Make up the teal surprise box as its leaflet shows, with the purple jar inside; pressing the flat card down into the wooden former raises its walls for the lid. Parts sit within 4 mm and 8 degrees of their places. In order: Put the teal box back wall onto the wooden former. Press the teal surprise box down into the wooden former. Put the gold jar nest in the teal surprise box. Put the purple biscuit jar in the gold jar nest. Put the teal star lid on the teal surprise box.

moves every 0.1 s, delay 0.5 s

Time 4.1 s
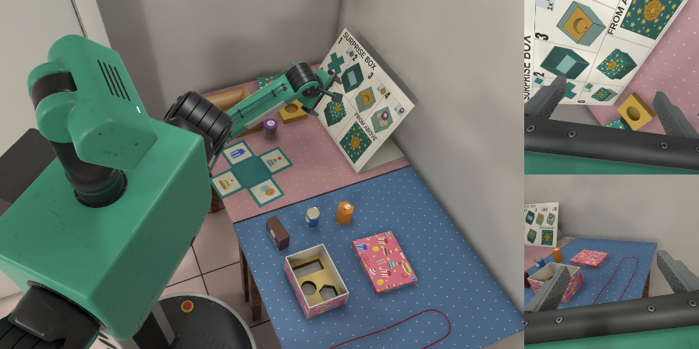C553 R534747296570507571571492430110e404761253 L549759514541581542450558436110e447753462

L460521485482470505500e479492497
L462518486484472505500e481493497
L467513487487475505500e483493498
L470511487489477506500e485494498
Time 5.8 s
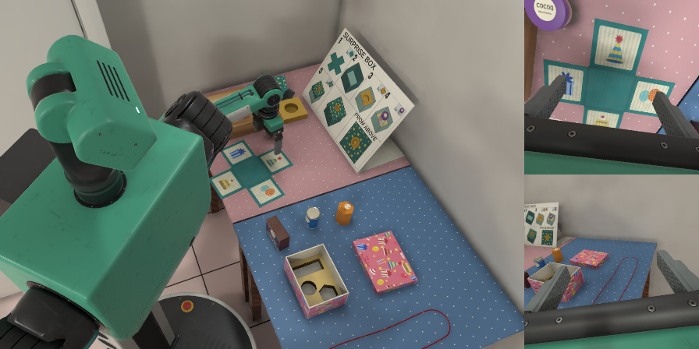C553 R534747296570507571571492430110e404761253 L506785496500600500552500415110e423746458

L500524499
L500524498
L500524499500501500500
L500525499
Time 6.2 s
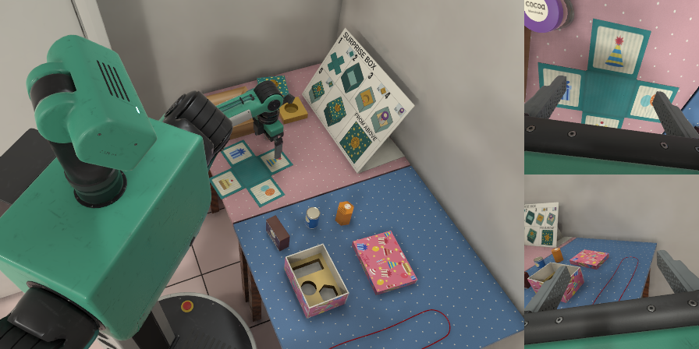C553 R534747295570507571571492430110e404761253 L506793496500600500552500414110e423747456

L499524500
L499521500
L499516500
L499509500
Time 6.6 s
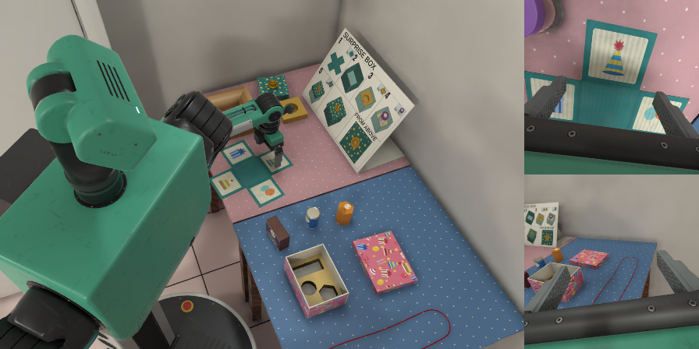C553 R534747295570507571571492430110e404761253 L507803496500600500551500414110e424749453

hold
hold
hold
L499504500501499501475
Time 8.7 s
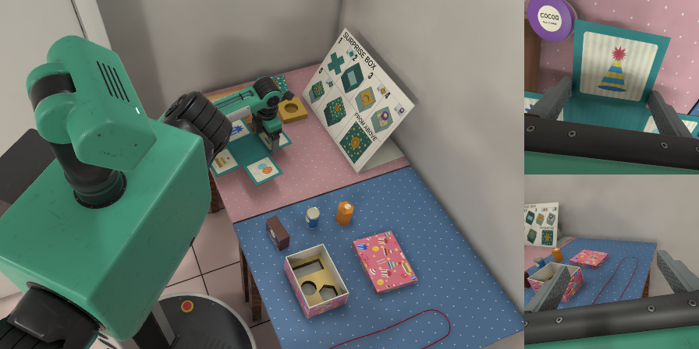C553 R534747295570507571571492430110e404761253 L504789506499600500548500412096e423743462

L484501552501504499500
L484501550501504500500
L486500543501504500500
L489500533
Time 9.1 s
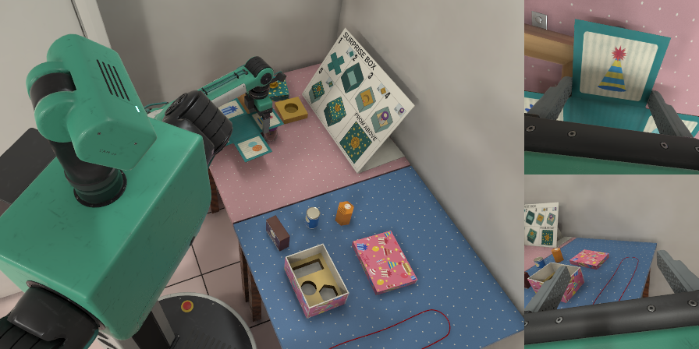C553 R534747296570507571571492430110e404761253 L497790528499600499542500409096e425737470

L493499520501501500500
L497499508
hold
hold
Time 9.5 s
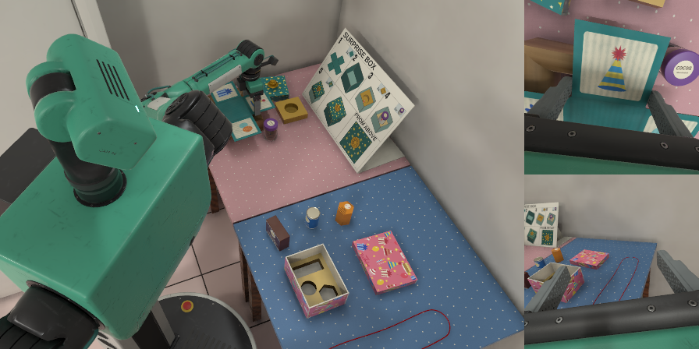C553 R534747296570507571571492430110e404761253 L490791549500600499537499407096e429730479

hold
hold
hold
L499498499
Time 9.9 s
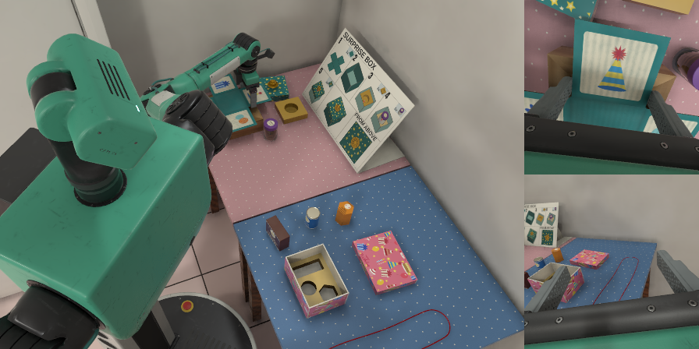C553 R534747296570507571571492430110e404761253 L489791554500600500536500407096e431729482

hold
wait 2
L498509499500501501500
L497518499500501502500
L498519499
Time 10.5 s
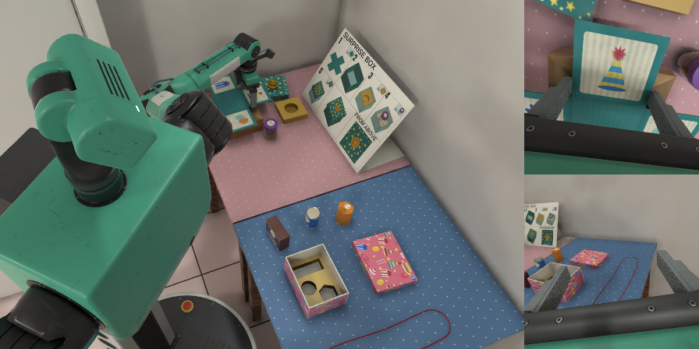C553 R534747296570507571571492430110e404761253 L489791554500600500536500407096e431729482

L499514499500500500514
L499508499
hold
hold
hold
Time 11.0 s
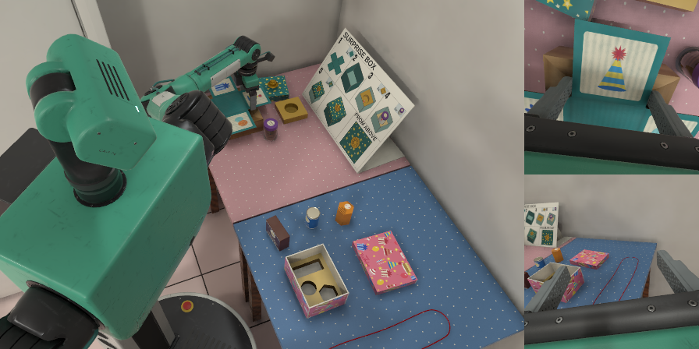C553 R534747296570507571571492430110e404761253 L488796554498600500535500406096e432730481

hold
hold
hold
hold
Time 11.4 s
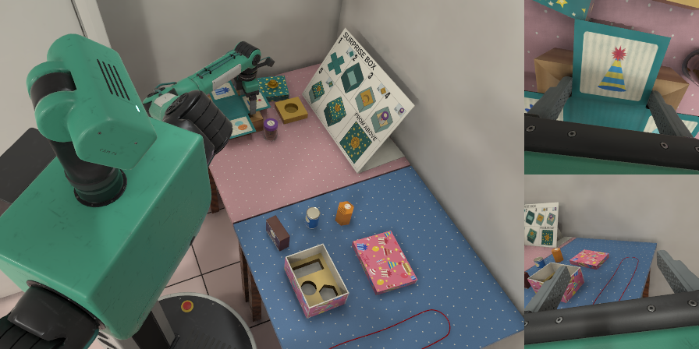C553 R534747296570507571571492430110e404761253 L488799554499600499535500406110e433731481

hold
L499498499
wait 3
L495490498
L490482496500500500460
L478485492500499500460
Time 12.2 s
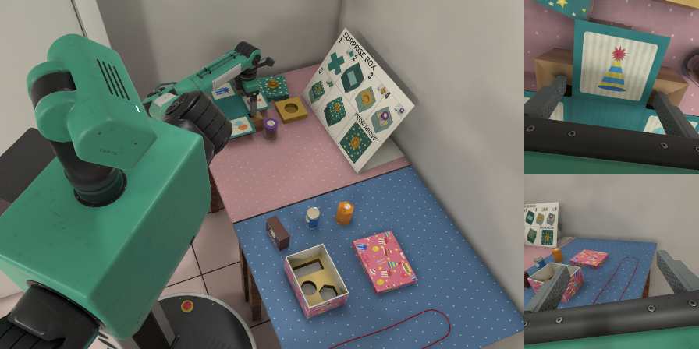C553 R534747296570507571571492430110e404761253 L488799554499600500535500406110e433731481

L467494488500499500460
L466501487500500499464
L472505489
L483512493500500500500
L494516497
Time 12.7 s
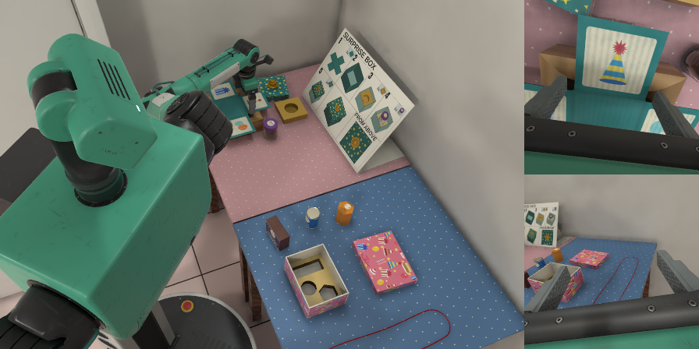C553 R534747296570507571571492430110e404761253 L485794553499600500535500406087e428729480

L499517499
L500515500
L499514499
L499516499
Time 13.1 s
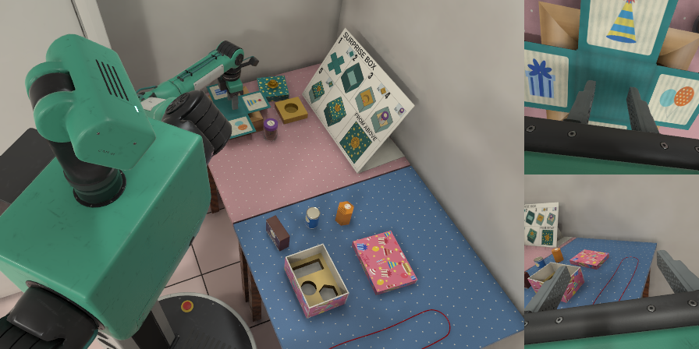C553 R534747296570507571571492430110e404761253 L473795548499600500536500407040e419730473

L499517500
L499517500
L499513499
hold
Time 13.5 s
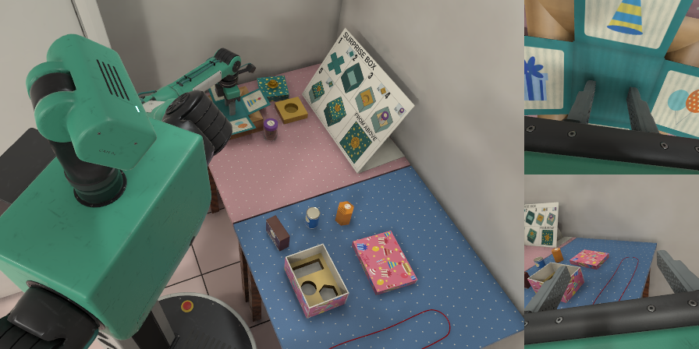C553 R534747295570507571571492430110e404761253 L472802548499600500536500407040e421732473

hold
hold
L499490500
L500477500
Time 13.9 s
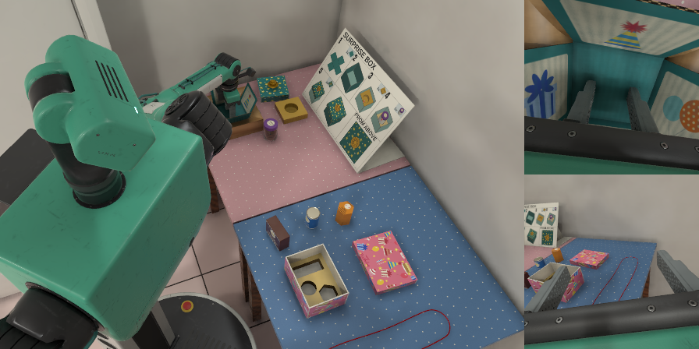C553 R534747295570507571571492430110e404761253 L472807547499600499536500407040e423734472

L500462500
L501453499e489488503
L503448500
L510451501
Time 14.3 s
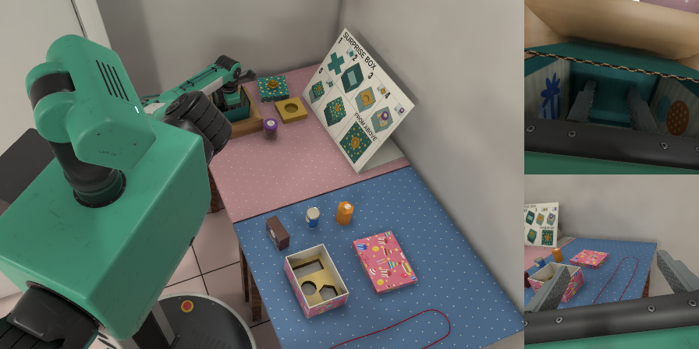C553 R534747295570507571571492430110e404761253 L472807547499600500536500407040e422733472

L526468504
L542488506500501500460
L552500508
L553505508500501500500
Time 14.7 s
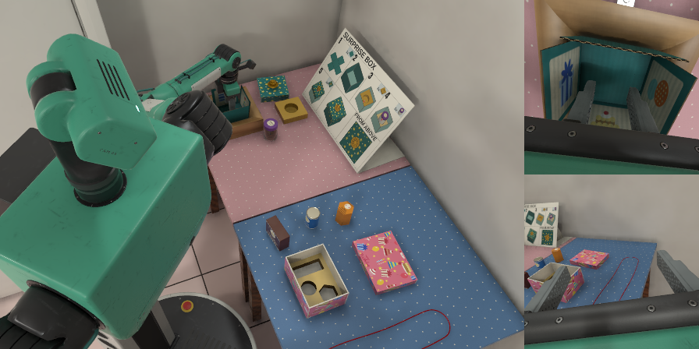C553 R534747296570507571571492430110e404761253 L473791548499600500536500407040e418728474

L552506508500501500500
L553506508
L552505508500501500500
L551506508
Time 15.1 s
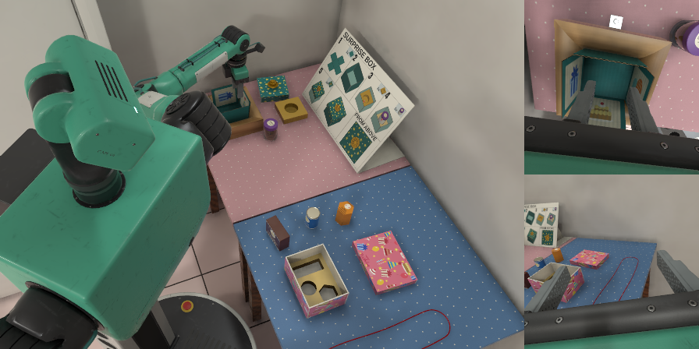C553 R534747296570507571571492430110e404761253 L486780550499600500535500406022e427726482

L547512508501501499500
L541519506501501499500
L525522503
L511520501
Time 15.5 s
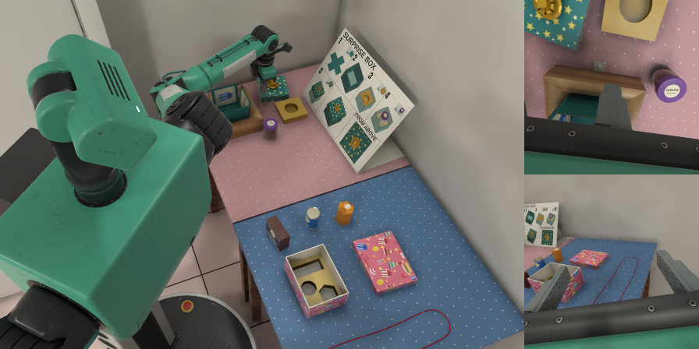C553 R534747296570507571571492430110e404761253 L508784554499600500534500406000e445726490

L500512500
L498504500
hold
hold
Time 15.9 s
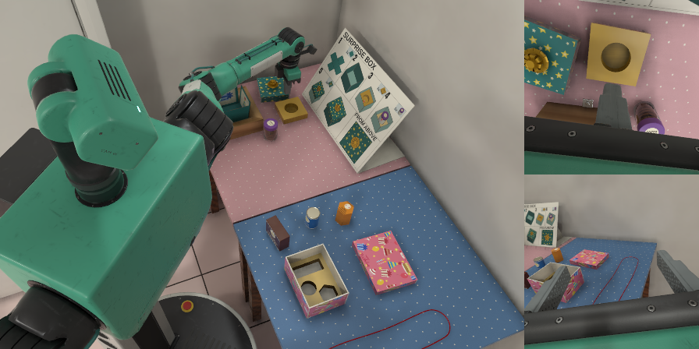C553 R534747296570507571571492430110e404761253 L527790557499600500533500405000e462726493

L500510500
L499522500
L499531500
L499532500
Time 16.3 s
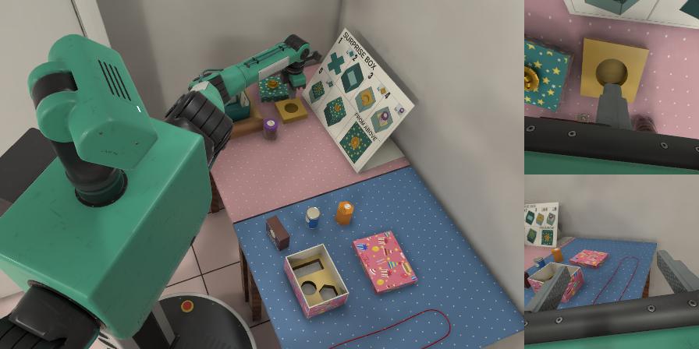C553 R534747296570507571571492430110e404761253 L528795557499600500533500405000e464727492

L499526500500499500500
L499518499
L499508499
hold
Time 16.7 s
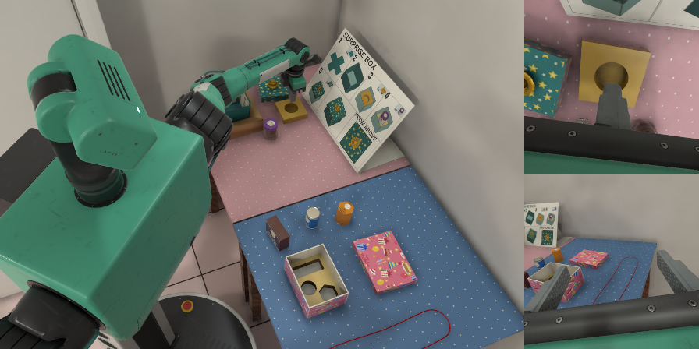C553 R534747296570507571571492430110e404761253 L528801558499600500533500405000e467729491

L498499500
hold
L499499499500500500534
hold
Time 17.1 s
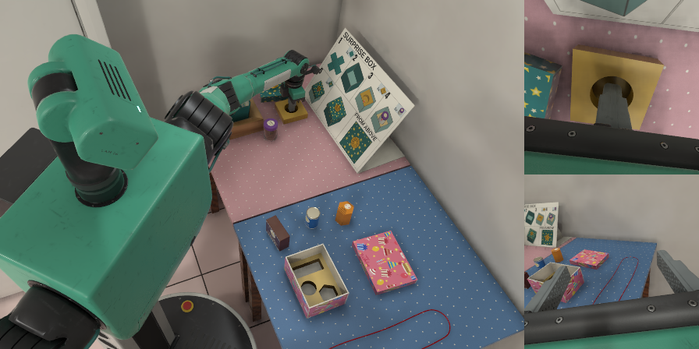C553 R534747296570507571571492430110e404761253 L529812558499600500533500406000e471731490

L499499500
hold
hold
hold
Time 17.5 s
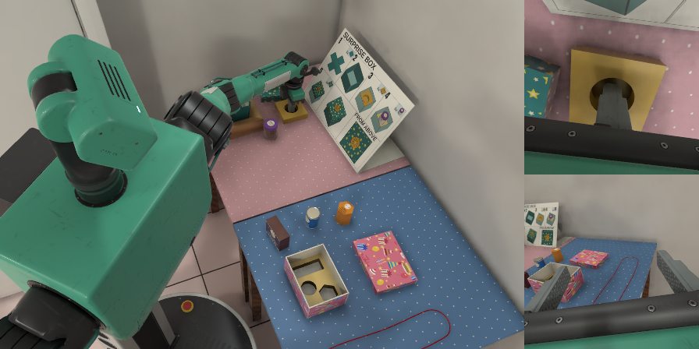C553 R534747296570507571571492430110e404761253 L528812558499600500533500406000e471731490

L499488500
L499476499
L499463499
L499456499
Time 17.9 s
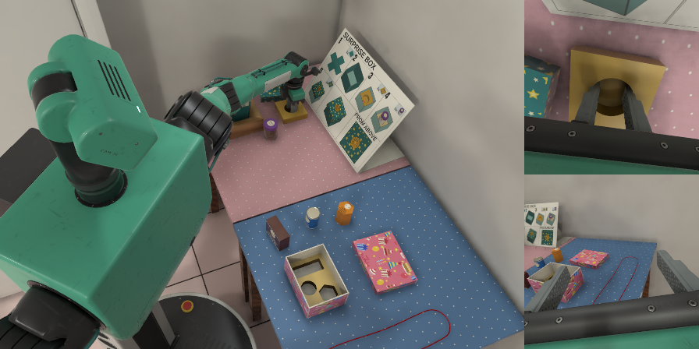C553 R534747296570507571571492430110e404761253 L528812558499600500533500406029e471731490

L498450499
L495450499
L482456497500500500500
L469465494
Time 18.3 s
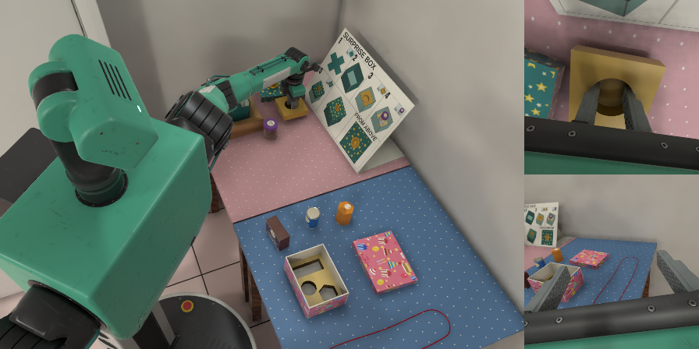C553 R534747296570507571571492430110e404761253 L528803558499600500533501406029e467729491

L456480492
L450492492
L446499491500499500500
L447501491
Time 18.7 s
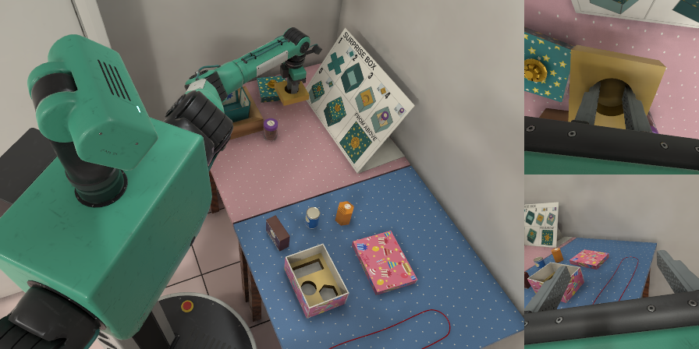C553 R534747296570507571571492430110e404761253 L526783557499600501533501406029e458725494

L448501491
L448500491499499500500
L450500492
L453500492
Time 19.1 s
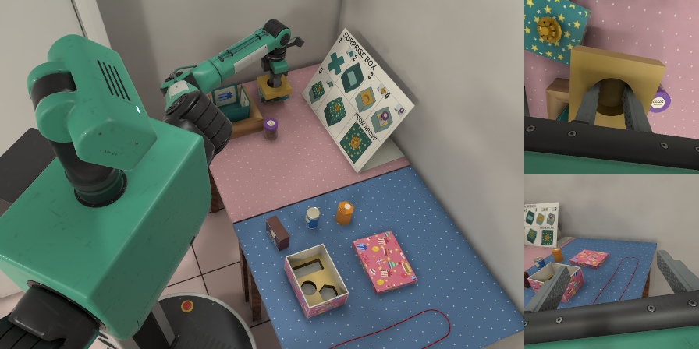C553 R534747296570507571571492430110e404761253 L506778554499600501534501406029e440725489

L464500493
L473500495
L486500497
hold
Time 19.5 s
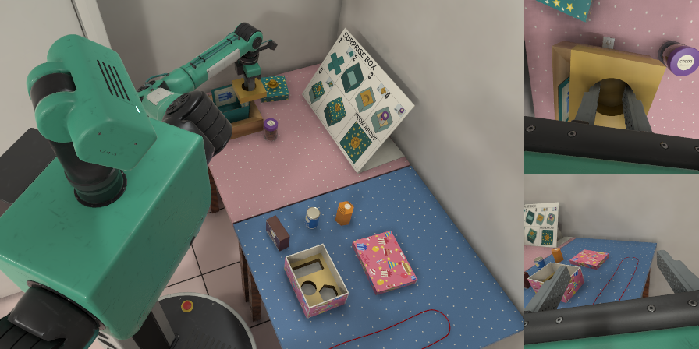C553 R534747296570507571571492430110e404761253 L484779550499600500535500406029e424726480

hold
hold
hold
L499505499
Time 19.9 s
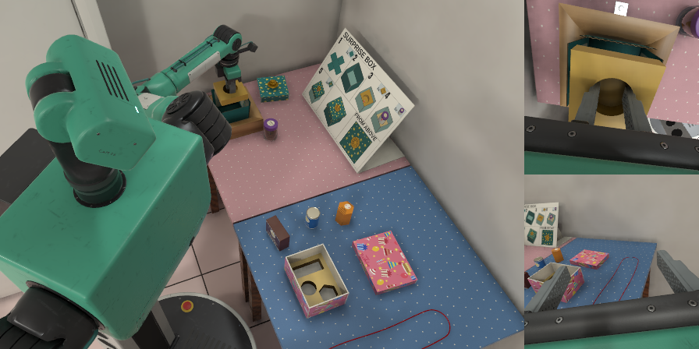C553 R534747296570507571571492430110e404761253 L473779548499600500535500406029e416725475

L499513498
L499519498500500501500
L499522499
L499526500
L499531500
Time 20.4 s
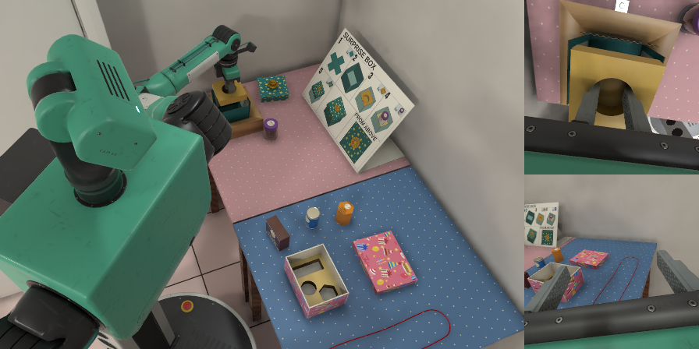C553 R534747296570507571571492430110e404761253 L473779548499600500535500406029e416725475

L499533499
L499531499
L500526500
L500519500
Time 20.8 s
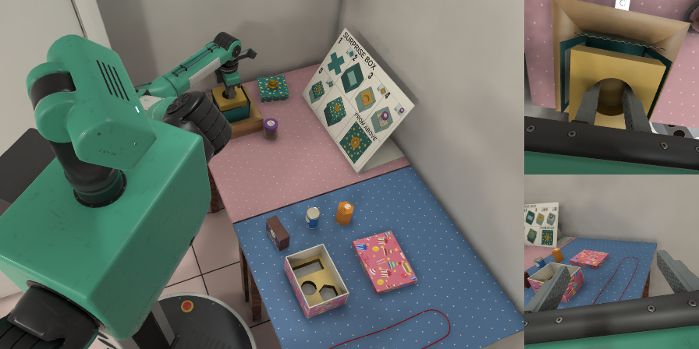C553 R534747296570507571571492430110e404761253 L473788548498600500535500406029e418728474

L499515499
L499515499
L499516499
L499515500
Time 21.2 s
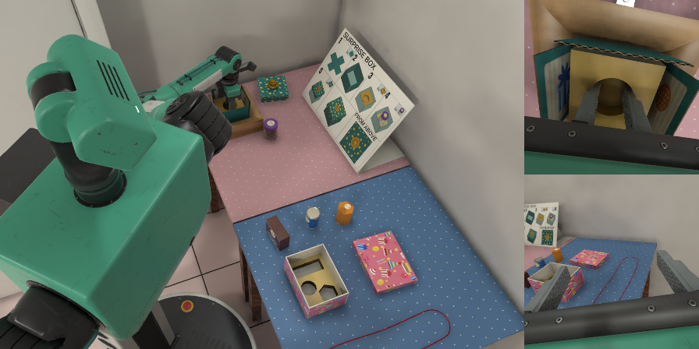C553 R534747296570507571571492430110e404761253 L473802548498600500535500406029e422733473

L500508500
L500502499
hold
hold
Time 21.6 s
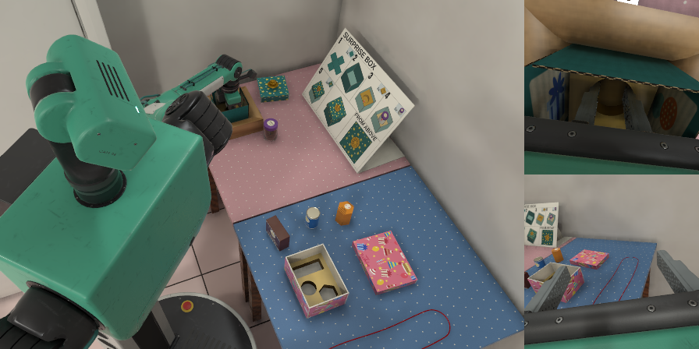C553 R534747295570507571571492430110e404761253 L473809548498600500535500406029e424735472

L500501499500500500490
L500501499500500500490
L500501499501500500490
L499499500501500500495
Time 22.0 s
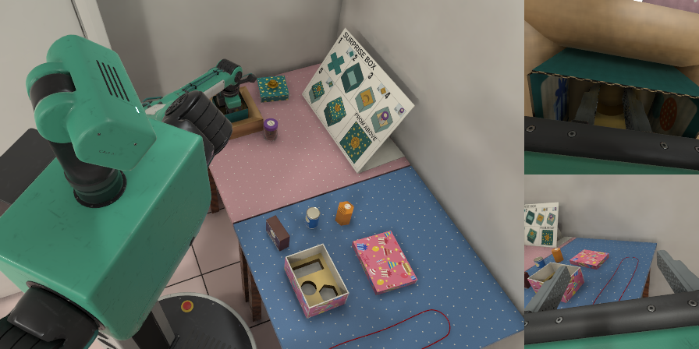C553 R534747296570507571571492430110e404761253 L473812548498600500535500406030e425735472

hold
hold
L500492499
L500480499
L500466500
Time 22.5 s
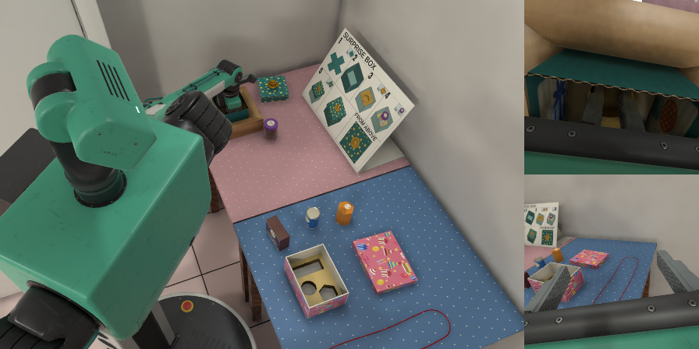C553 R534747296570507571571492430110e404761253 L473812548498600500535501406014e424736472

L499455499
L501449498e488486503
L504448496500499499500
L508460494501495498540
